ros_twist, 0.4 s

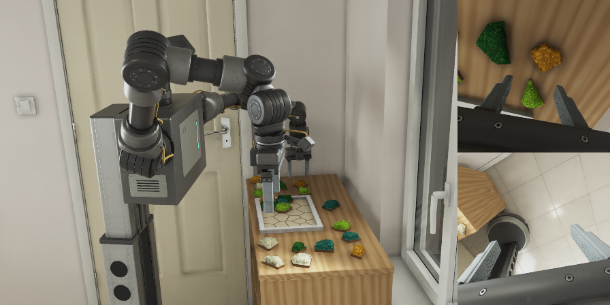R 448 -446 433, 0 0 -100, 0 -100 0, 110. L 415 690 76, 0 -1 -100, 96 28 0, 65. Base. Camera 600 -1557 895, -21 93 -30, 98 20 -5

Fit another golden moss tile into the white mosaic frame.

right_twist: {linear: {x: 0.000, y: 0.000, z: 0.000}, angular: {x: 0.00, y: 0.00, z: 0.00}}
right_gripper: {position: 0.110}
left_twist: {linear: {x: 0.009, y: 0.065, z: -0.004}, angular: {x: 0.01, y: 0.00, z: -0.10}}
left_gripper: {position: 0.065}
cmd_vel: {linear: {x: 0.000, y: 0.000}, angular: {z: 0.000}}
